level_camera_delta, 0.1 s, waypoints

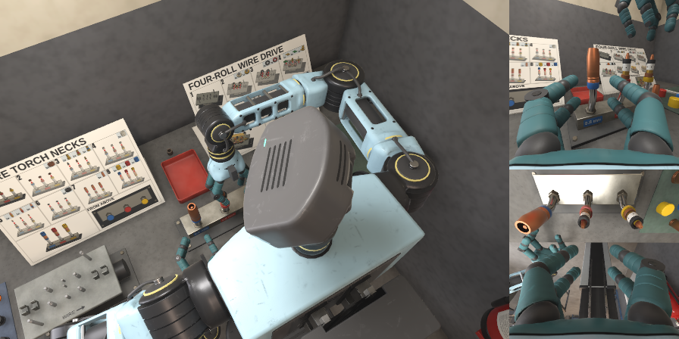R -72 848 429, 11 97 -22, 87 1 49, 42, tips 19 -29 131, 19 29 131, -19 29 131, -19 -29 131. L -173 959 336, -11 -22 97, 99 0 11, 42, tips 19 29 131, 19 -30 132, -19 -29 131, -19 29 131. Base. Camera 1079, -2 86 50, 100 2 0

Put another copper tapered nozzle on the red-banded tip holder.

R582499527501499499499t500499500i500500500m500499500r500501500 L500500500500500500499t500500500i500500500m500500500r500500500 B500500500
